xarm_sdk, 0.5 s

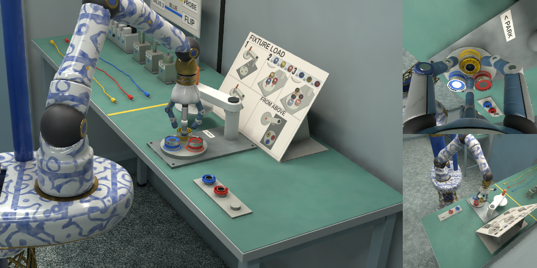R 401 341 64, 0 -1 -100, 79 -62 0, 50, tips 0 -33 146, 29 16 146, -28 16 146. Base. Camera 164 -1487 973, 14 88 -45, 99 -13 4
arm.set_servo_cartesian([400.8, 341.2, 63.7, 179.7, 0.4, 51.8])
arm.set_gripper_position(299)
arm.move_thumb(0.0, -33.2, 146.2)
arm.move_index(28.9, 16.3, 146.4)
arm.move_middle(-28.4, 16.4, 146.3)
base.move(0.0, 0.0, 0.0)

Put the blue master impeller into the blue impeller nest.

arm.set_servo_cartesian([402.6, 312.9, 109.7, 178.6, -1.9, 51.7])
arm.set_gripper_position(319)
arm.move_thumb(0.0, -34.8, 146.2)
arm.move_index(29.5, 16.6, 146.3)
arm.move_middle(-30.2, 17.3, 146.3)
base.move(-0.1, -0.1, 0.0)
